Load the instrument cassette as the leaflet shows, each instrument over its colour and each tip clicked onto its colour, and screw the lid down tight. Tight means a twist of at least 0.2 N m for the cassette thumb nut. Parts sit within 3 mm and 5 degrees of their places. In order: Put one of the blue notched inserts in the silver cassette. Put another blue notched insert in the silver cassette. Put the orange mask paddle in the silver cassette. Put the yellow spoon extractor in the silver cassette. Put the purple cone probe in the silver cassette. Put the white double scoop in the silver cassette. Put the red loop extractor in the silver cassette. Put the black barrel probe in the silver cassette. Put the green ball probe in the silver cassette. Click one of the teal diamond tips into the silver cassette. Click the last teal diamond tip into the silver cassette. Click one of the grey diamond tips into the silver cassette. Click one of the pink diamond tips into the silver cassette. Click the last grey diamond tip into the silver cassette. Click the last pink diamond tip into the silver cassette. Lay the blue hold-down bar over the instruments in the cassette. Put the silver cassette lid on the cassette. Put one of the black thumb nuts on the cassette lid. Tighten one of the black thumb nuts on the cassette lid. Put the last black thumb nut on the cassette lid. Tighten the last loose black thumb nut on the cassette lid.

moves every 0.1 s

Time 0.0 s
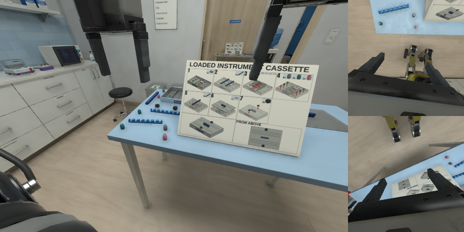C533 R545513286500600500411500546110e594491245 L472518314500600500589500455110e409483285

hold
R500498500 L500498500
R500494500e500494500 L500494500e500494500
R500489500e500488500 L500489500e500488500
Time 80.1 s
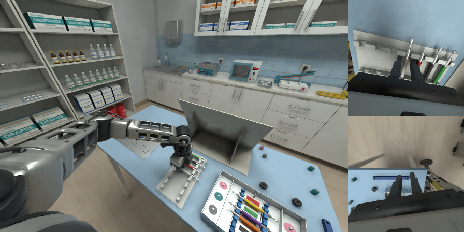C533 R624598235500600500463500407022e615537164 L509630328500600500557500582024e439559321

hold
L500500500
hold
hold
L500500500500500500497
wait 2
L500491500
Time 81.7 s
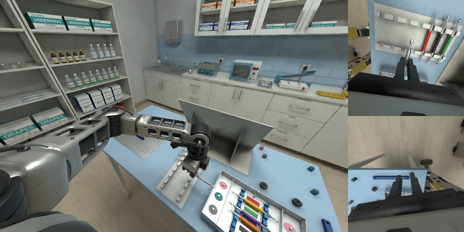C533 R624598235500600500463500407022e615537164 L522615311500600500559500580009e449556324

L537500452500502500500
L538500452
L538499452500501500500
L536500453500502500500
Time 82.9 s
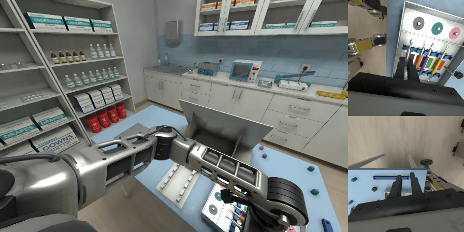C533 R624598235500600500463500407022e615537164 L553620272500600500563500578009e491564309

hold
hold
L500508500
L500517500
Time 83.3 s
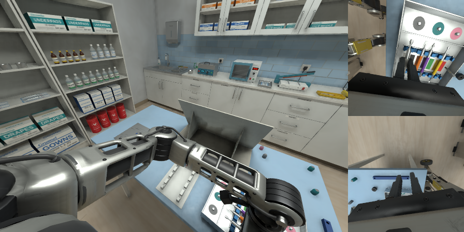C533 R624598235500600500463500407022e615537164 L553622272500600500563500578009e491564309

L500521500
L500519500
L500515500
L500510500
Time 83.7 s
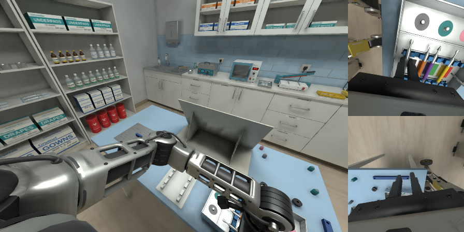C533 R624598235500600500463500407022e615537164 L553629272500600500563500578009e490568307

L500506500
L500503500
hold
hold
hold
L500500500
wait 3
L500500500500500500505
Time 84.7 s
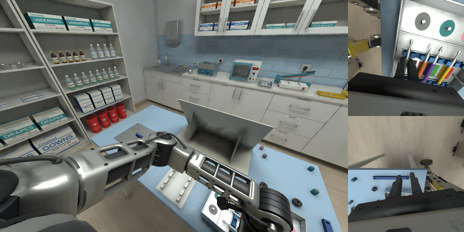C533 R624598235500600500463500407022e615537164 L553630272500600500563500578009e490568307

hold
hold
hold
hold
L500495500
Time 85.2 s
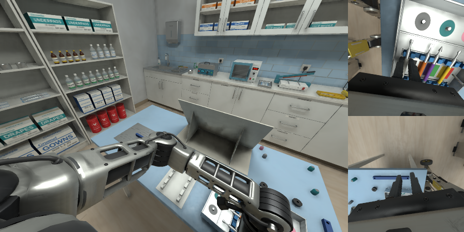C533 R624598235500600500463500407022e615537164 L553630272500600500563500578014e490568307

L500487500500500500510
L499478502
L498470505
L493471512
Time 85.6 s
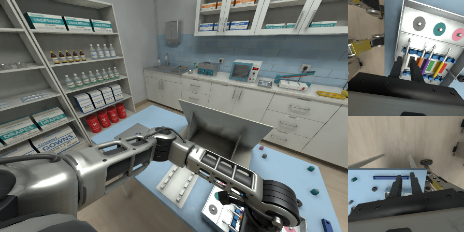C533 R624598235500600500463500407022e615537164 L552621273500600500563500578024e490564309

L487480521500499500500
L479491533
L473497544500499500500
L469500551500498501500
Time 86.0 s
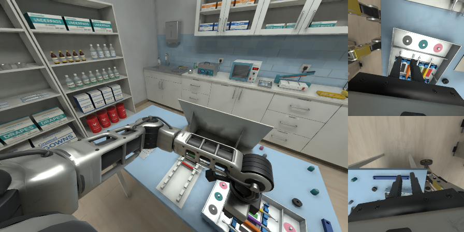C533 R624598235500600500463500407022e615537164 L544616286501600500562499579024e478560317

L467500553
L466500553500498500500
L467500553
L467501553500499500500
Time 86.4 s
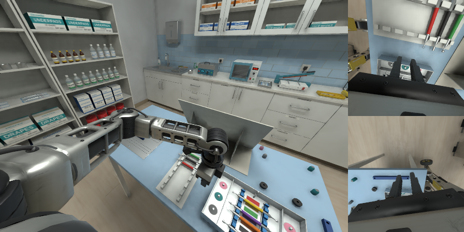C533 R624598235500600500463500407022e615537164 L530616310501600500560500580024e459557323

L468502552500498501500
L472504546
L476507538500499500500
L482510528500499500500
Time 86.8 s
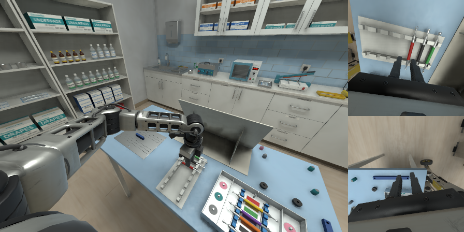C533 R624598235500600500463500407022e615537163 L517618330500600500558500581024e446554324

L488512518
L494510510
L498507504
L500504501
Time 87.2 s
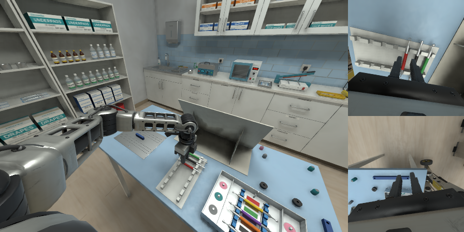C533 R624598235500600500463500407022e615537164 L514622335500600500558500582024e443555324

hold
hold
L500501499
L500506499
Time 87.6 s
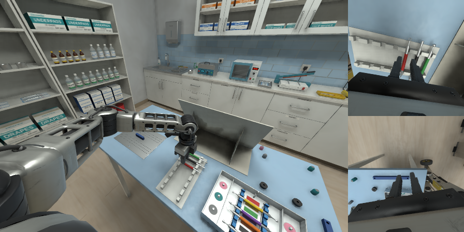C533 R624598235500600500463500407022e615537164 L514623335500600500558500582024e444556324

L500512499500499500500
L501514499
L500514499
L500511499
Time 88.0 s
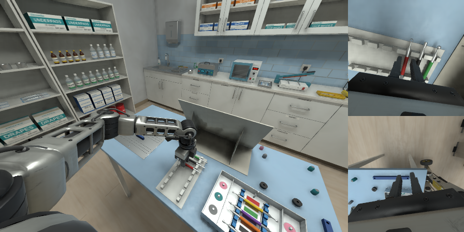C533 R624598235500600500463500407022e615537164 L514629334500600500557500582024e444558323

L500507500
L500503501
L500502500
L500501500
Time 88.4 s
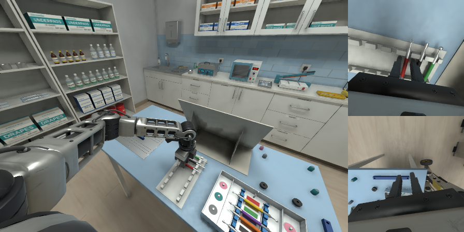C533 R624598235500600500463500407022e615537164 L514630334500600500557500582024e445559323

hold
L500500500500500500483
hold
hold
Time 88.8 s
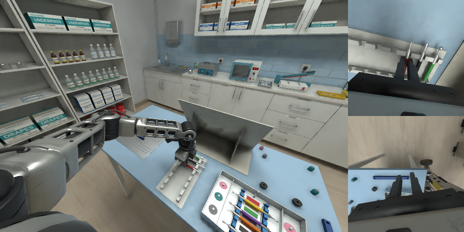C533 R624598235500600500463500407022e615537164 L514630335500600500557500582009e445559323

hold
L500500500500500500497
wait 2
L500492500
L500483500
L502473499
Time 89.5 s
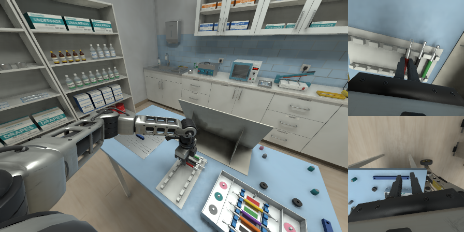C533 R624598235500600500463500407022e615537164 L514625334500600500557500582009e444558323

L505470497
L514475492500501500500
L524485486
L536493479500501500500
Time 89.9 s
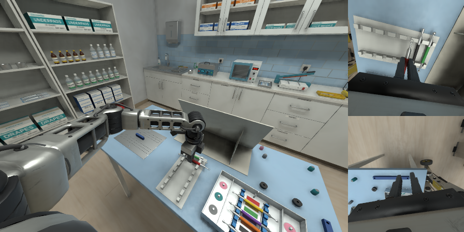C533 R624598235500600500463500407022e615537164 L522616330500600500558500582009e448554324

L545497474500501500500
L550499470500502500500
L552499469500502500500
L553499469500502500500
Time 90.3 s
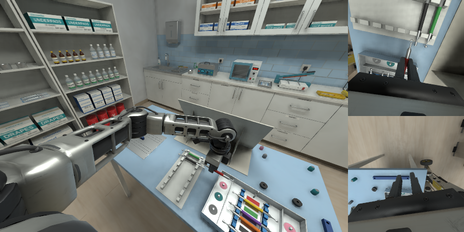C533 R624598235500600500463500407022e615537164 L544615317500600500560500580009e469555322

L553499469
L551500470500502499500
L548501472
L541502476
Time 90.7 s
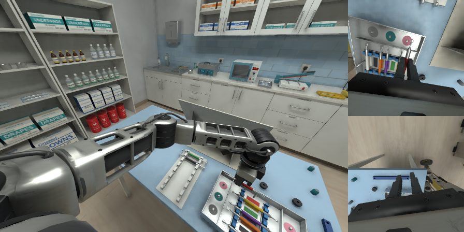C533 R624598235500600500463500407022e615537164 L565616304500600500562501579009e491555312

L533504481500501499500
L524507487
L515508491
L508507495
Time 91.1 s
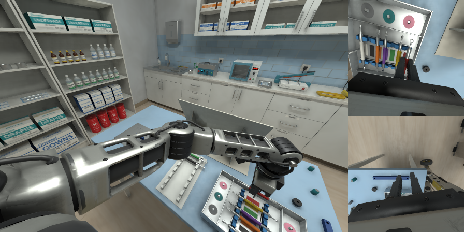C533 R624598235500600500463500407022e615537164 L574618299500600499562500578009e502556303

L503505499501501500500
hold
hold
hold
L500508499
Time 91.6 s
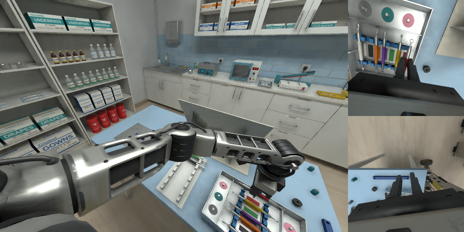C533 R624598235500600500463500407022e615537164 L575619299500600500563500578009e503556302

L500517498
L500521499
L500520500
L499515500
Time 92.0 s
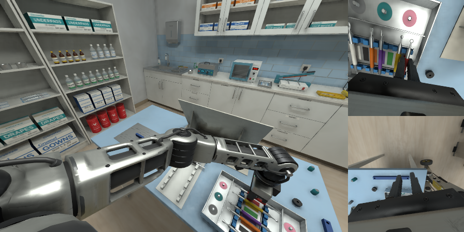C533 R624598235500600500463500407022e615537164 L575627298500600500563500578009e504560300

L500510500
L500506500
L500504500
hold
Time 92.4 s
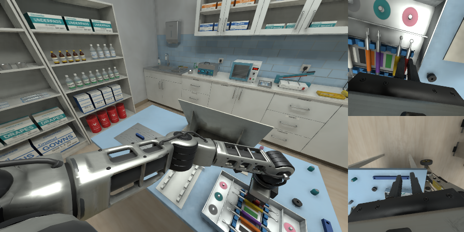C533 R624598235500600500463500407022e615537164 L575630298500600500563500578009e504561299

hold
L500502500499500500500
L500500500500500500500
hold
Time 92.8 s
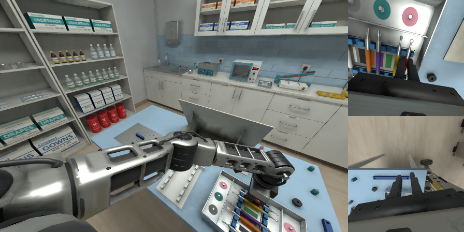C533 R624598235500600500463500407022e615537164 L575630298500600500563500578009e504561299

hold
hold
L500500500500500500505
hold
hold
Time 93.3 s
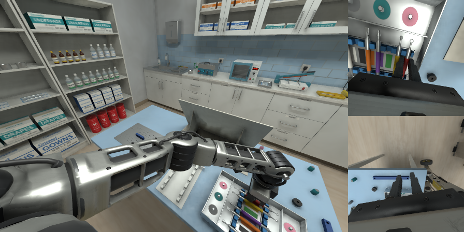C533 R624598235500600500463500407022e615537164 L575630298500600500563500578014e504561299

hold
hold
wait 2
L500493500
L500484500499500500510
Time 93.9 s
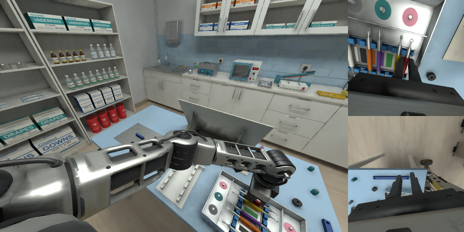C533 R624598235500600500463500407022e615537164 L575628298500600500563500578014e504560300

L497475502
L493469505500499500500
L485473512
L475484520
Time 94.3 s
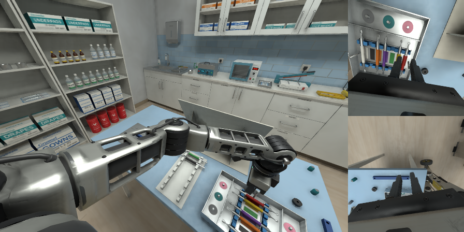C533 R624598235500600500463500407022e615537164 L570617302500600500562500578024e499555306

L463494529499499500500
L454498535499498500500
L449500539500498501500
L448501540500498501500
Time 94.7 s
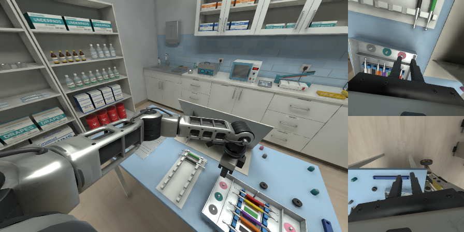C533 R624598235500600500463500407022e615537163 L550616318500600500560500580024e481554318

L448502540500498500500
L449502539500498500500
L454504534
L462507528500499501500
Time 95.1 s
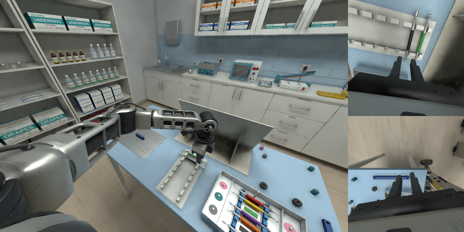C533 R624598235500600500463500407022e615537163 L529617333501600500558500581024e459553324

L473511521
L482513514500499500500
L490510507
L497507503
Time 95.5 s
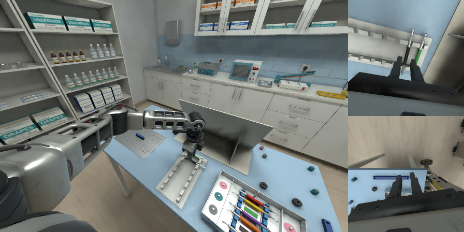C533 R624598235500600500463500407022e615537163 L522622339501600500558500582024e452555324

hold
hold
hold
L500506500500500501500
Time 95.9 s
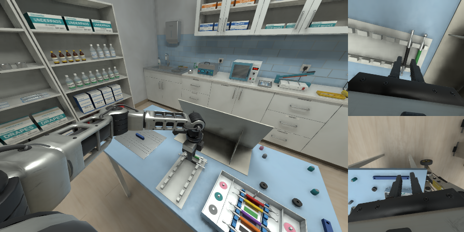C533 R624598235500600500463500407022e615537164 L522622339501600500557500582024e452555324

L500513500
L500515500
L500513500
L500510500
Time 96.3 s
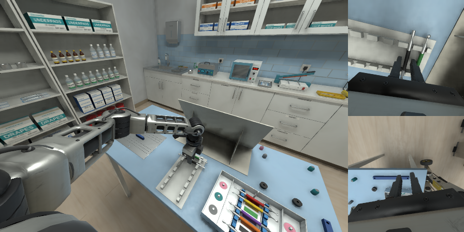C533 R624598235500600500463500407022e615537164 L522629339500600500557500582024e453558323

L500506500
L500503500
L500503500
hold
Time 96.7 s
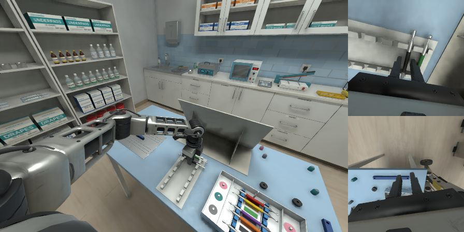C533 R624598235500600500463500407022e615537164 L522630339500600500557500582024e454558323

hold
L500500500500500500483
hold
hold
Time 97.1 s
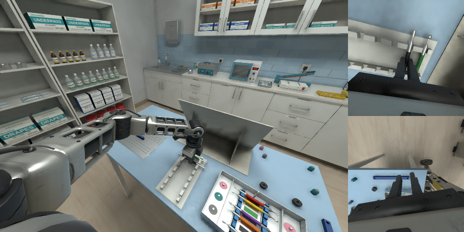C533 R624598235500600500463500407022e615537164 L522630339500600500557500582009e454559323

hold
hold
L500500500500500500497
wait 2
L500491500
L500481500
L502472498
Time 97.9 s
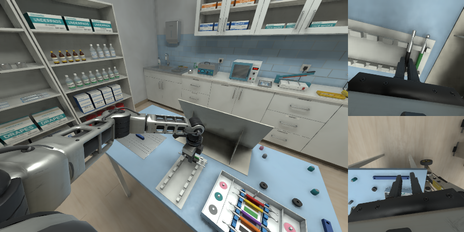C533 R624598235500600500463500407022e615537163 L522626339500600500557500582009e453557324

L504469493
L509476484
L516486473
L524494461500501500500
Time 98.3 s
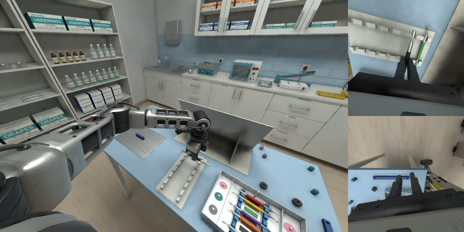C533 R624598235500600500463500407022e615537164 L526616332500600500557500582009e455553325

L528498452500502500500
L531500447499502500500
L532499446
L532499445500502500500
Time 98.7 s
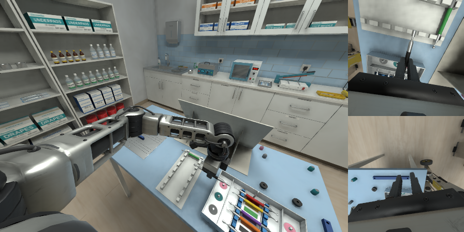C533 R624598235500600500463500407022e615537164 L539616310500600500559500580009e468555322

L532500445500502500500
L531500446
L529501449500501500500
L526503455500502500500
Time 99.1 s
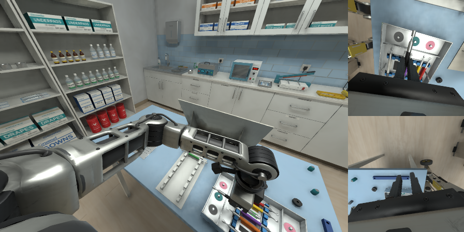C533 R624598235500600500463500407022e615537164 L553616286499600500561500579009e486558314

L522504464
L515506474
L509508483
L505507491499501499500
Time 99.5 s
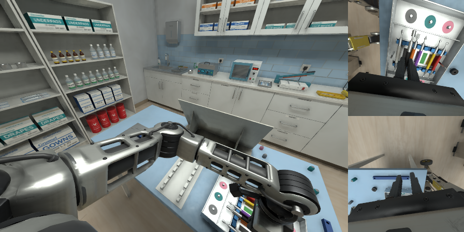C533 R624598235500600500463500407022e615537164 L560618274499600500562500578009e496560307

L502505497
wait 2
L500500500
hold
L500501500
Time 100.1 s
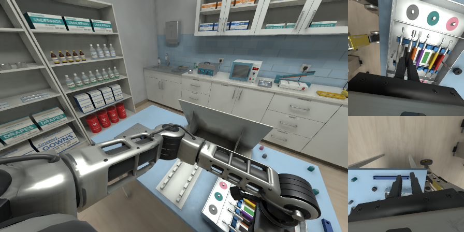C533 R624598235500600500463500407022e615537164 L560620273500600499563501578009e496561307

L500508500501500500500
L500516501
L500520500
L500520500e499512494
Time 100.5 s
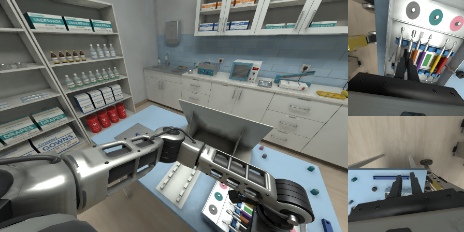C533 R624598235500600500463500407022e615537164 L560625273500600500563500578009e496563306

L500516500
L500510500
L500505500
L500503500
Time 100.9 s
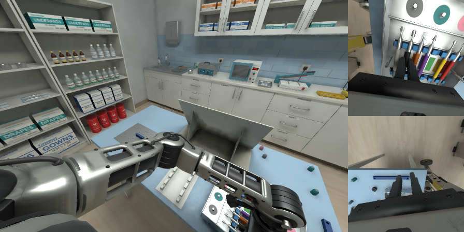C533 R624599235500600500463500407022e615537164 L560631273500600500563500578009e496566304

hold
hold
L500500500
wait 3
L500500500500500500505
hold
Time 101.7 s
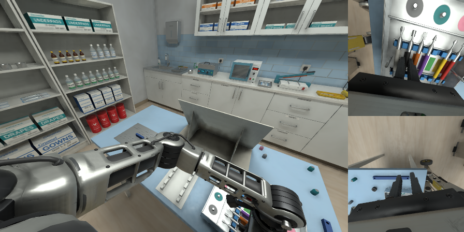C533 R624599235500600500463500407022e615537164 L560631273500600500563500578014e496566304

hold
hold
hold
hold
L500497500
